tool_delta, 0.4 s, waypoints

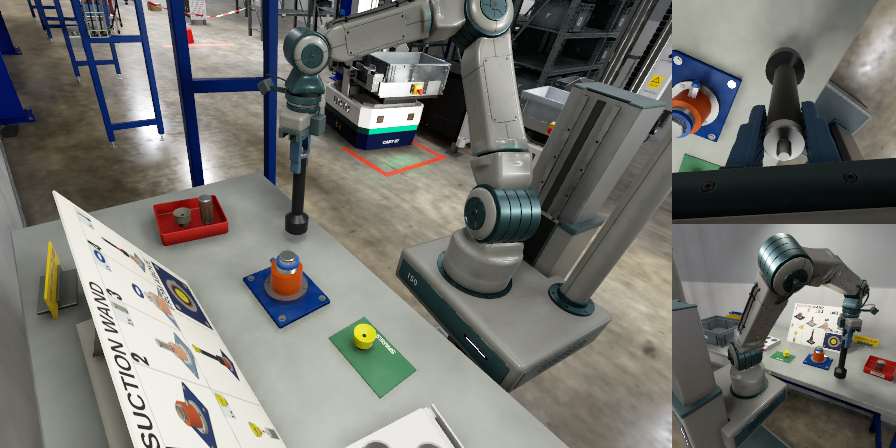R -38 365 709, 0 100 -1, 36 1 93, 28. Base. Camera 569, 7 59 81, 99 -11 0

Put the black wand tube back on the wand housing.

R473426434500500450472 B500500500
